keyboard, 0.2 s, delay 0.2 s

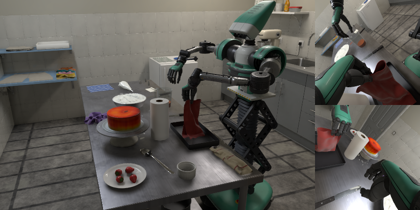R 123 500 1860, -10 99 -14, -59 -17 -79, 32, tips 15 23 124, 21 70 126, 4 71 125, -12 71 122, -28 73 109. L 198 549 1580, -1 100 5, 20 5 -98, 0, tips 16 -43 126, 22 -55 126, 4 -50 127, -13 -47 122, -27 -49 110. Base. Camera 1594, 0 34 94, 100 1 0

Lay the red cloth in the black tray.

L> a4 f3 w7 q1 j1
